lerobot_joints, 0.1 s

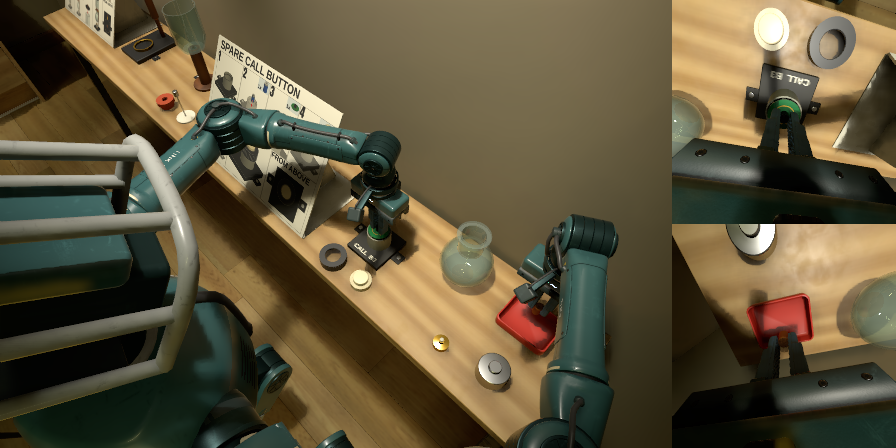R joints 90 35 -87 65 -91 93 -153, 584 -257 77, 0 0 -100, -6 100 0, 13. L joints 90 22 -89 85 90 -91 66, 500 68 69, 0 0 -100, -6 100 0, 12. Torso joints 256. Base. Camera 130 -321 817, 33 49 -81, 76 -64 -8
{"right_j1.pos": 90.1, "right_j2.pos": 34.9, "right_j3.pos": -87.3, "right_j4.pos": 65.1, "right_j5.pos": -91.0, "right_j6.pos": 92.5, "right_j7.pos": -153.3, "right_grip.pos": 12, "left_j1.pos": 90.3, "left_j2.pos": 21.8, "left_j3.pos": -89.4, "left_j4.pos": 84.6, "left_j5.pos": 90.2, "left_j6.pos": -90.9, "left_j7.pos": 66.3, "left_grip.pos": 11, "t1.pos": 255.8, "forward.pos": 0.0, "left.pos": 0.0, "turn_left.pos": 0.0}

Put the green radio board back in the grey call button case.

{"right_j1.pos": 89.9, "right_j2.pos": 34.9, "right_j3.pos": -87.4, "right_j4.pos": 65.1, "right_j5.pos": -91.0, "right_j6.pos": 92.3, "right_j7.pos": -153.4, "right_grip.pos": 7, "left_j1.pos": 90.2, "left_j2.pos": 21.7, "left_j3.pos": -90.7, "left_j4.pos": 84.4, "left_j5.pos": 90.3, "left_j6.pos": -89.5, "left_j7.pos": 66.1, "left_grip.pos": 7, "t1.pos": 257.6, "forward.pos": -0.1, "left.pos": -0.2, "turn_left.pos": 0.0}
